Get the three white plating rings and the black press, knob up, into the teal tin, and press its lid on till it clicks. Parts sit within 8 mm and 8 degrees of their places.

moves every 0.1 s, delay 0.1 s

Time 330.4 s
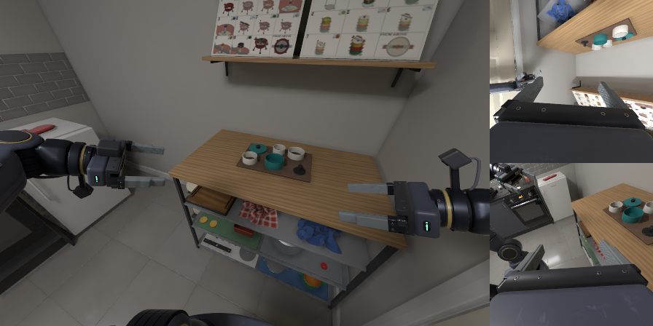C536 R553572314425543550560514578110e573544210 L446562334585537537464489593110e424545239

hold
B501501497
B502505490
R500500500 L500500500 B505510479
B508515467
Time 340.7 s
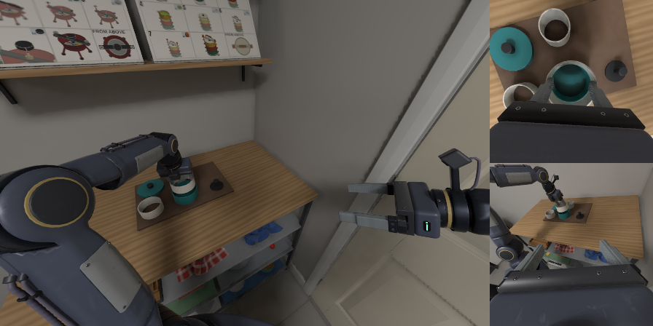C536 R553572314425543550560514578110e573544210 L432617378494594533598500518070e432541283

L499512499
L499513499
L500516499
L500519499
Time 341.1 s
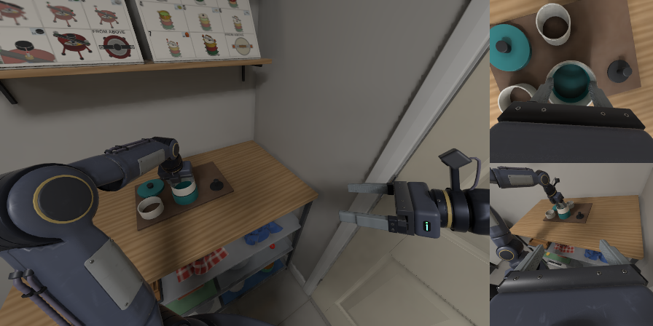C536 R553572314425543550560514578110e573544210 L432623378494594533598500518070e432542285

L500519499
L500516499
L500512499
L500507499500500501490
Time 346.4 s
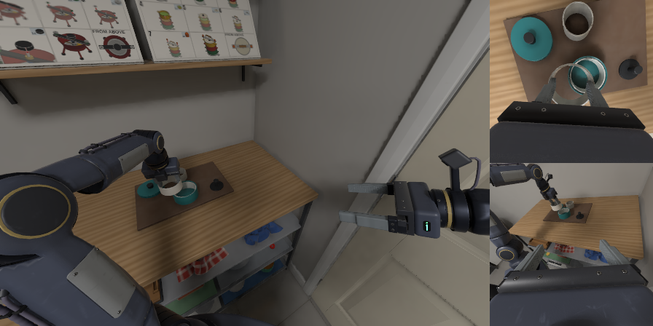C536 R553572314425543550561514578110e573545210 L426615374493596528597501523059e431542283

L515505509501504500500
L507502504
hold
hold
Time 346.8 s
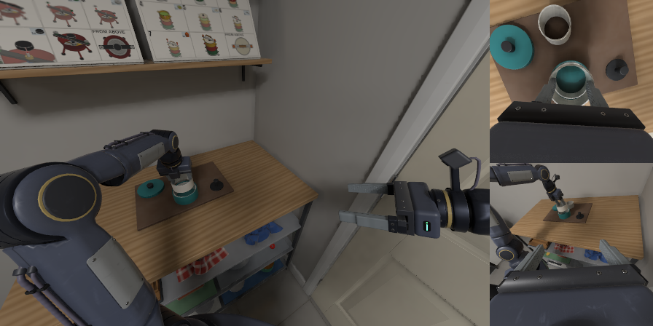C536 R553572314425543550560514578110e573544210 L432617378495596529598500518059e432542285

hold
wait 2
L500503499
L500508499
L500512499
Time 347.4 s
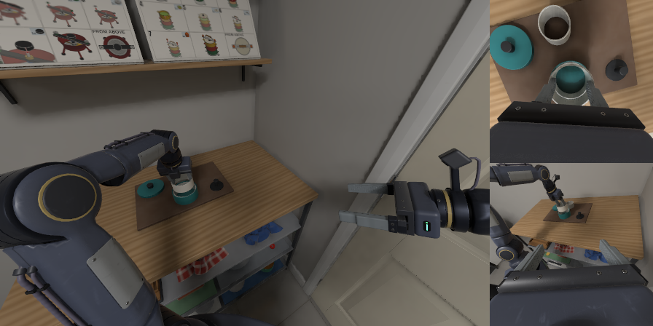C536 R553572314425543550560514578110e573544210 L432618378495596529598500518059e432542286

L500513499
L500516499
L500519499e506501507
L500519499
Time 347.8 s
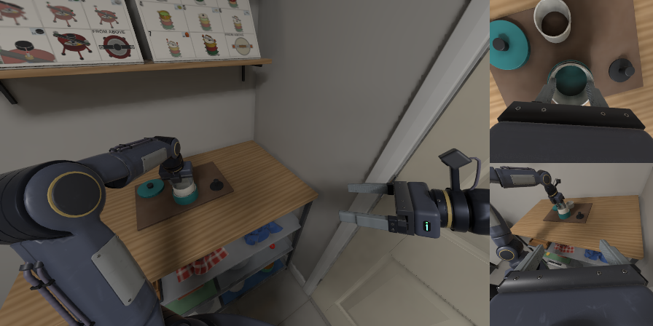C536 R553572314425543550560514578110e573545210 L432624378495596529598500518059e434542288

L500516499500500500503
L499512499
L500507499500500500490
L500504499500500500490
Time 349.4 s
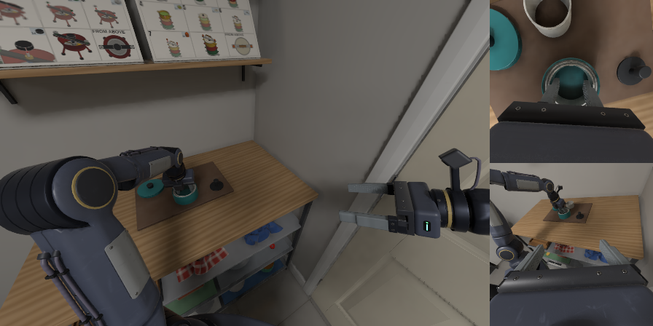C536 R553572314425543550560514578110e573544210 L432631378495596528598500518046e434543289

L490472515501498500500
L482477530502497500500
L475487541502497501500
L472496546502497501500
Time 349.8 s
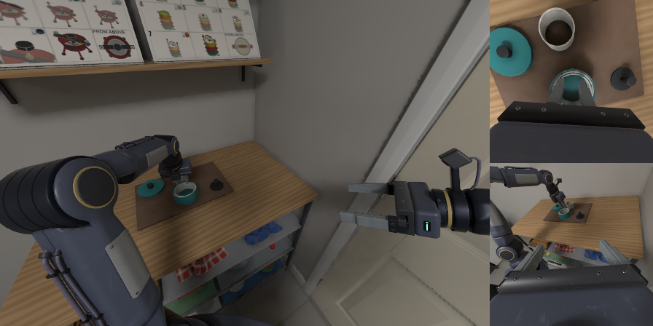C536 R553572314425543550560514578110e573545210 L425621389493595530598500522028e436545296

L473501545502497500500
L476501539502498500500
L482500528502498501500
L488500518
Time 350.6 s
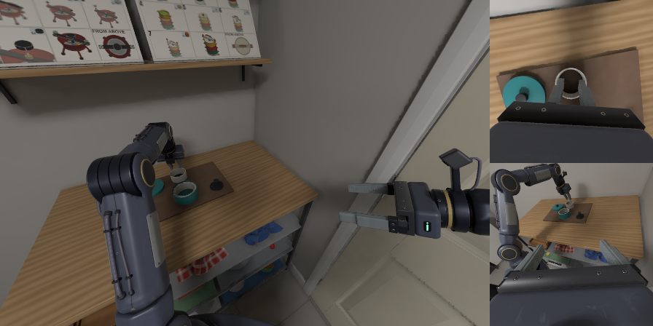C536 R553572314425543550560514578110e573545209 L414621408491594533597500526028e436555313

L500506499
L500513499
L500520499
L501523498
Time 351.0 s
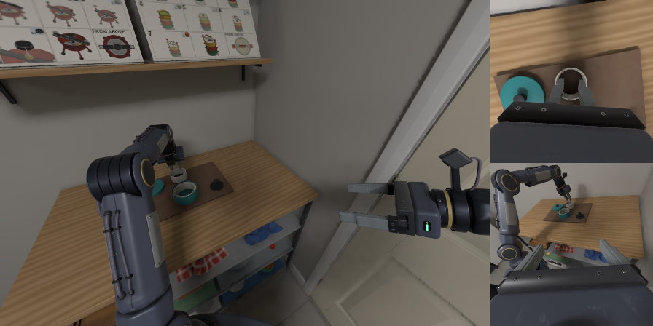C536 R553572314425543550560514578110e573545209 L414626408491594533597500526028e436556314

L501519498
L500512499500500500529
L500505499
L500502499
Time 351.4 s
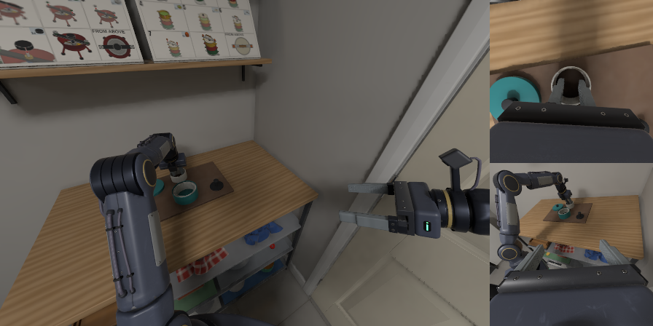C536 R553572314425543550560514578110e573545209 L414633408491594533597500526029e436557315

hold
hold
hold
hold
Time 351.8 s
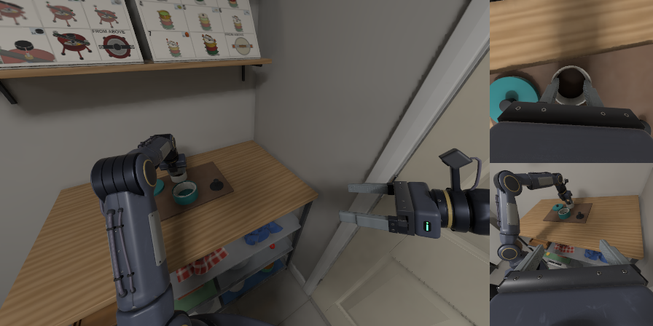C536 R553572314425543550560514578110e573545209 L414633408491594533597500526048e436557315

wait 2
L500498499
L500491499
L500480499501501500500
L501465497
L504457493500502500500
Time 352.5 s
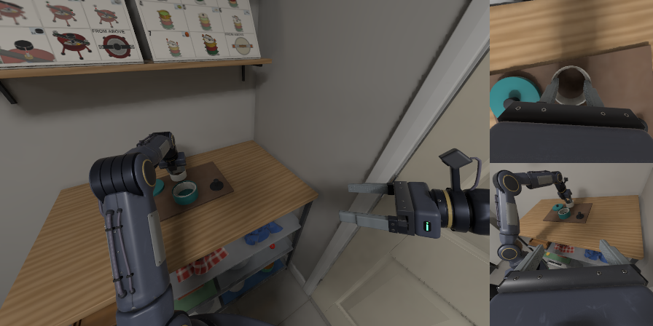C536 R553572314425543550560514578110e573545209 L414627408491594533597500525049e436555313

L512462479500503500500
L521475464500503500500
L527488454500502500500
L528497453500502500500
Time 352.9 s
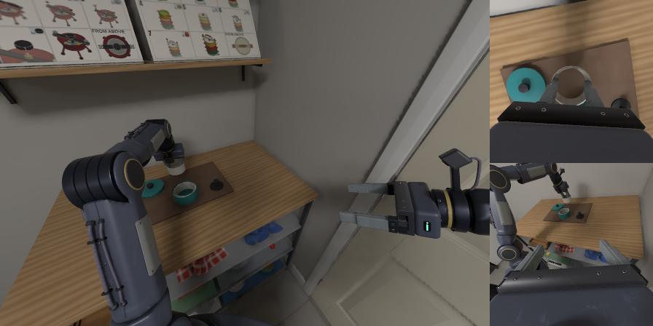C536 R553572314425543550560514578110e573545209 L420614398493594534598500522049e436546298

L525504457499502500500
L521507463499502500500
L515507473
L510504483500501499500
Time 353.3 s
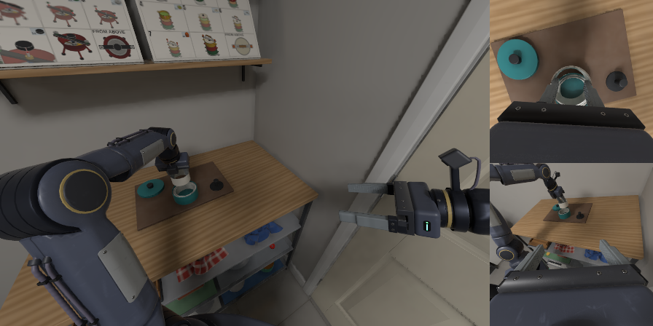C536 R553572314425543550560514578110e573544210 L431616380493594534598500519049e433541284

L504502492
hold
hold
L500499499
L500500499
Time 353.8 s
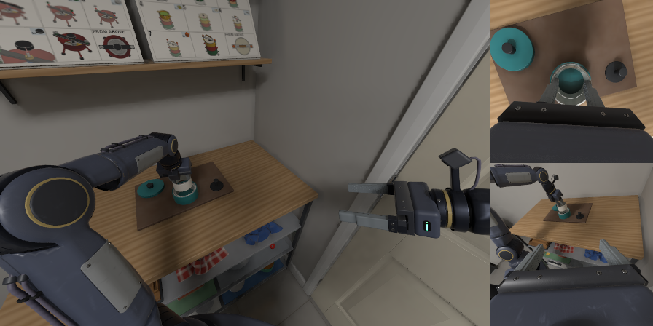C536 R553572314425543550560514578110e573544210 L432617378494594534598500518049e432541283

L501504499
L501508499
L500511499
L499513499
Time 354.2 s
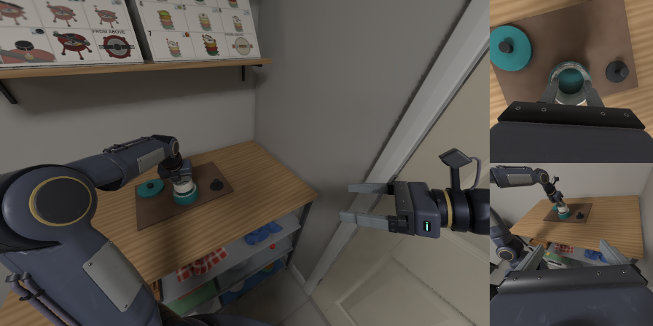C536 R553572314425543550560514578110e573544210 L432620378494594534598500518049e432541284

L500516499
L500519499
L500519498
L500516499500500500503
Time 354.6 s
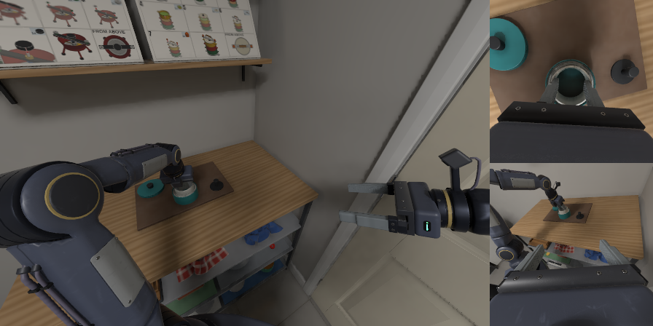C536 R553572314425543550560514578110e573544210 L432628378494594534598500518049e433542286

L500512499
L500508499500500500490
L500503499500500500490
L500501499500500500497
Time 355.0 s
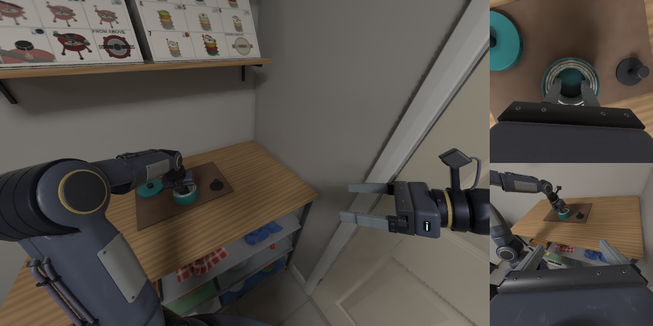C536 R553572314425543550560514578110e573544210 L432632378494594533598500518038e434542288

hold
hold
hold
L500487499500502500500
L503475500500505500500
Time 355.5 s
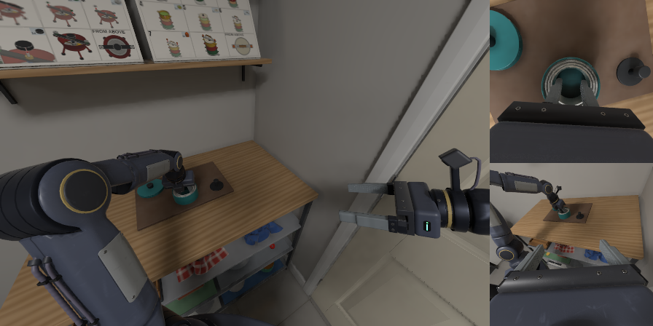C536 R553572314425543550560514578110e573544210 L432632378494594533598500518036e433542287

L516471507500507500500
L532475515499509500511
L545486522499510500500
L548497523499510500500
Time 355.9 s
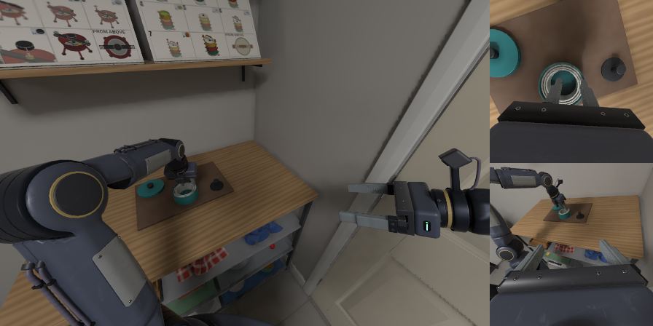C536 R553572314425543550560514578110e573545210 L441621383498594533600500507036e436543290

L547501522499509500500
L543501520499508500500
L532500515500506500500
L521500509500504500500
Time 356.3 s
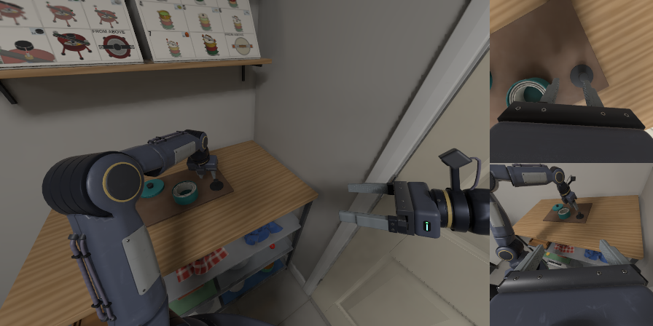C536 R553572314425543550561514578110e573544210 L460621392502595531600500494047e443545300

L510499504
hold
hold
hold
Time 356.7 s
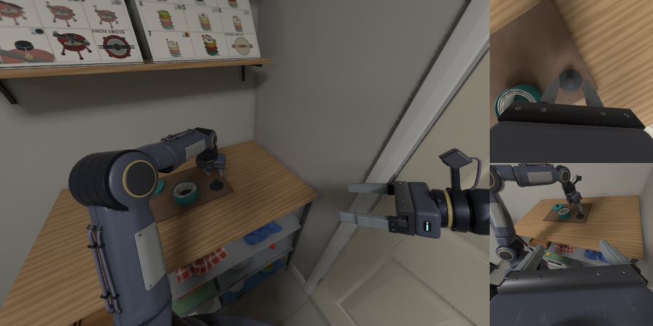C536 R553572314425543550560514578110e573545210 L464621394502595531600500492047e445546301

hold
hold
L498500499
hold
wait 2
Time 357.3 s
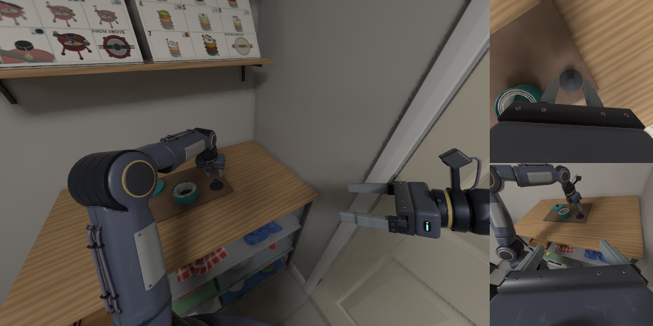C536 R553572314425543550560514578110e573545210 L463622393502595531600500492047e445546301

L500506499
L500514500
L499520500
L499523499
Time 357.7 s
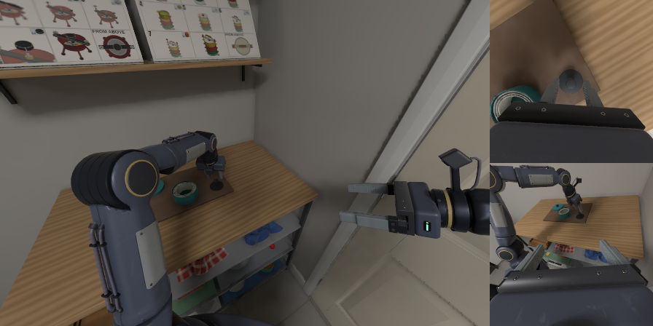C536 R553572314425543550560514578110e573545210 L463627394502595531600500492047e445547303

L500519499
L500513499500500500460
L499506499500500500460
L499502499500500500460
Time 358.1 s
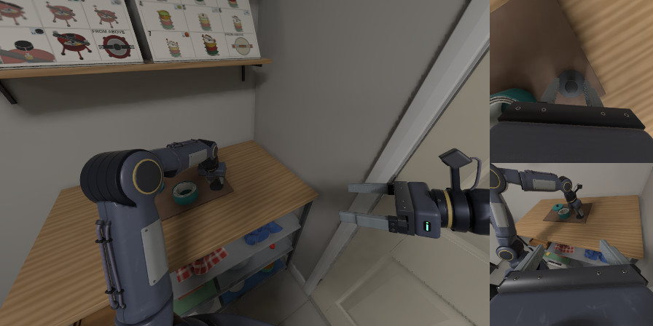C536 R553572314425543550560514578110e573545210 L463633394502595531600500492038e446548305

L500500499501500500460
L500499499501500500469
hold
hold
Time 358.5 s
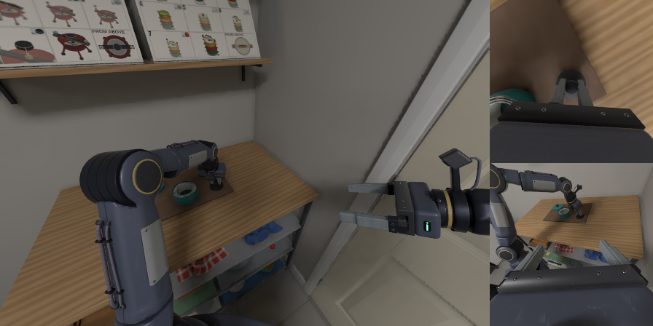C536 R553572314425543550560514578110e573545210 L463633394502595532600500492022e446548304

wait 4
L500491500500499500500
L499481499500497500500
L498465498500495500500
L493456496500493500500
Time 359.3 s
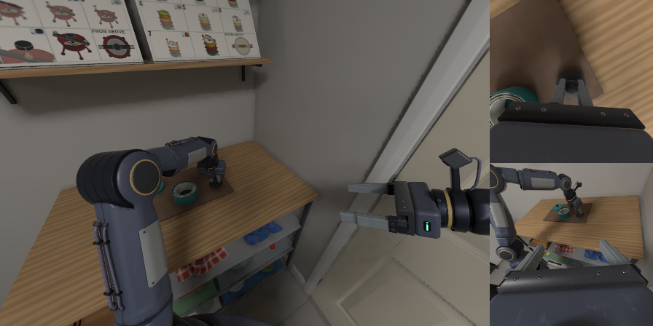C536 R553572314425543550560514578110e573545209 L463626393501595532600500496022e445546302

L478462489500492500500
L463475481500492500500
L452489475500492500500
L450497474499492500500
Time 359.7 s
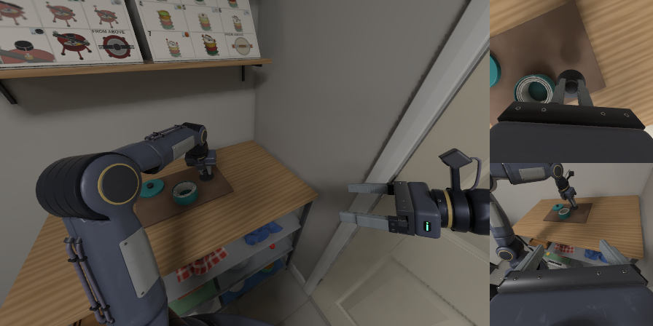C536 R553572314425543550560514578110e573545210 L449614387497595532600500508022e439543292

L455503477499492500500
L462507481500493500500
L473507486500496500500
L484504491500498500500
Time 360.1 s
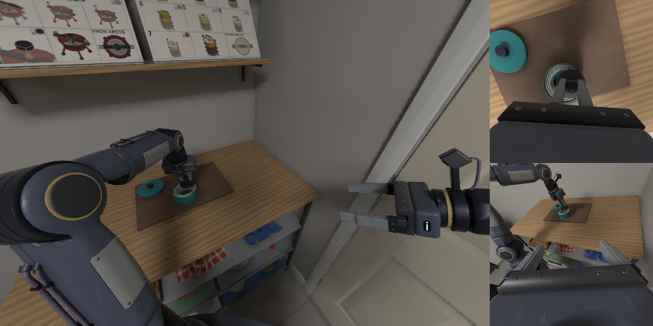C536 R553572314425543550560514578110e573544210 L433617379495595531599500517022e433542285

L493502495
L498500497500499500500
hold
L500499499
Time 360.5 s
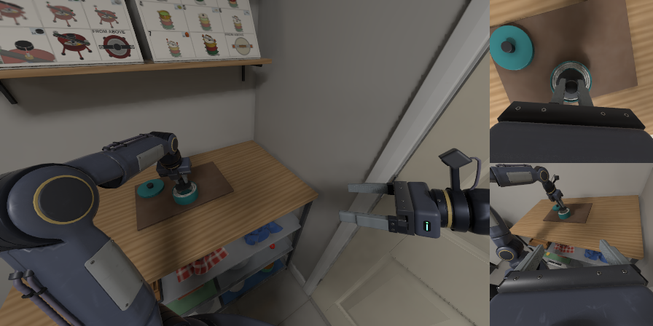C536 R553572314425543550560514578110e573544210 L432617378494595531598500518022e432541284

L500500500
L500504500
L500508500
L500511500
L500513499
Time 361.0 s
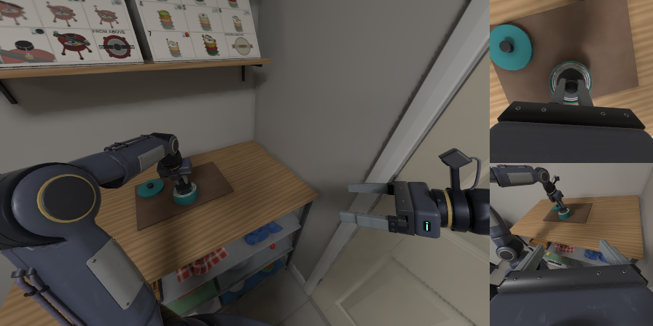C536 R553572314425543550560514578110e573544210 L432620378494595531598500518022e433542285

L499516499
L499518499
L500519499
L500516499500500500506
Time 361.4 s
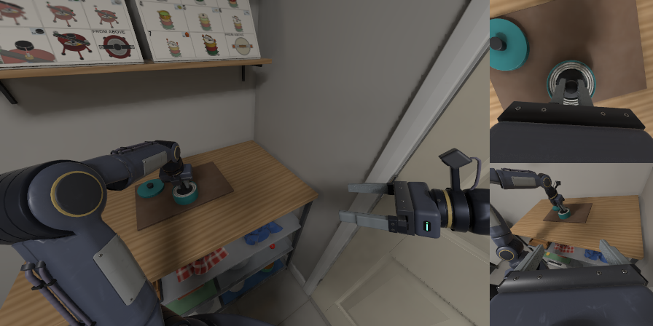C536 R553572314425543550560514578110e573544210 L432628378494595531598500518022e434542288

L500512498
L500507499500500500514
L500503499500500500513
L500502499
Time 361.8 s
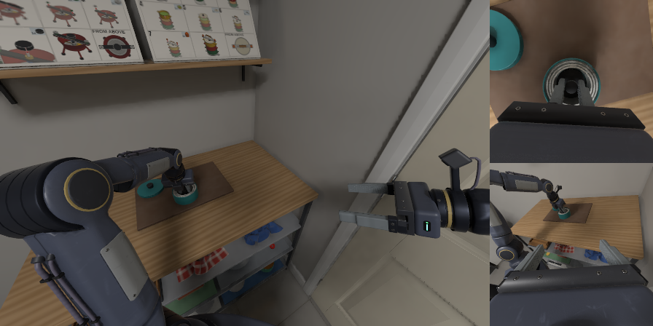C536 R553572314425543550560514578110e573544210 L432632378494595531598500518036e434543289

hold
hold
hold
hold
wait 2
